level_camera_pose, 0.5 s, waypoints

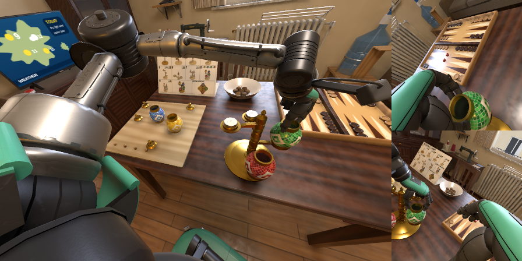R 434 131 134, -36 92 13, -12 -19 98, 96, tips 15 -12 123, 21 106 124, 4 106 125, -13 107 122, -28 104 102. L 246 287 278, 0 100 0, -80 0 -60, 44, tips 15 -14 124, 24 -74 125, 6 -73 125, -10 -43 56, -22 -42 51. Base. Head 35 37. Camera 477, -8 72 69, 99 11 0
R609533283464592513488481598096t500500500i500500500m500500500r500500500l500500500 L561572320500600500420500440044t500500500i500500500m500500500r500500500l500500500 B500500500 E500500

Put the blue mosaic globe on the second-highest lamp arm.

L561572320500600500420500440063t500506500i500488500m500488500r500500505l500501504
